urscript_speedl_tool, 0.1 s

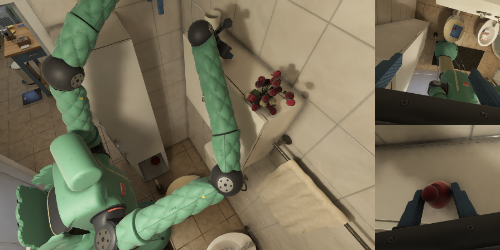R 142 531 712, 54 71 46, 65 0 -76, 45. L -144 384 835, 0 100 0, 47 0 -88, 110. Camera 1990, -3 83 55, 100 4 0

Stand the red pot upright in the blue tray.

speedl(in_tool([-0.008, -0.010, -0.053, 0.00, 0.00, 0.00]), a=5) # right
rq_move(174) # right
speedl(in_tool([-0.008, -0.002, -0.002, 0.00, 0.00, 0.00]), a=5) # left
rq_move(0) # left
